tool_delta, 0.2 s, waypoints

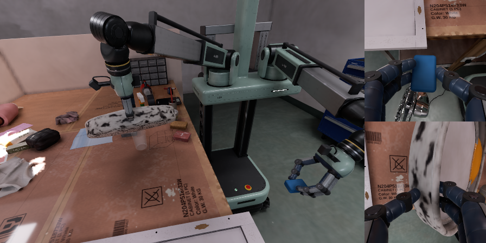R -179 238 467, -8 97 23, -30 -24 92, 12, tips 0 -15 144, 12 14 147, -12 13 147. L 337 439 340, -68 73 -4, -5 0 100, 28, tips 0 22 145, 12 -21 146, -12 -24 147. Camera 601, -3 51 86, 100 5 0

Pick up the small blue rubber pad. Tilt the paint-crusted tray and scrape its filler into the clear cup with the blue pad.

R500500497497502500488t500517494i500479488m500474485 L500501500500500500485t500481493i500512496m500519494
